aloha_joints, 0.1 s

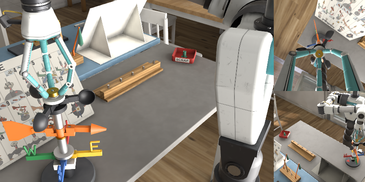R joints 106 -4 -77 97 103 -101 -160, 434 216 1056, 0 0 -100, -12 -99 0, 28, tips 0 -20 200, 18 10 200, -17 11 200. Torso joints 300. Base. Camera -71 625 1462, 45 -70 -55, -84 -54 0
[1.855, -0.067, -1.337, 1.689, 1.805, -1.760, -2.790, 0.16, 0.000, -0.020, 0.200, 0.018, 0.010, 0.200, -0.017, 0.011, 0.200, 0.300, 0.000, 0.000, 0.000]

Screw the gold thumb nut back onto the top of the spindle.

[1.852, -0.067, -1.335, 1.689, 1.802, -1.762, -2.819, 0.09, 0.000, -0.013, 0.198, 0.010, 0.005, 0.197, -0.009, 0.006, 0.197, 0.300, 0.000, 0.000, 0.000]
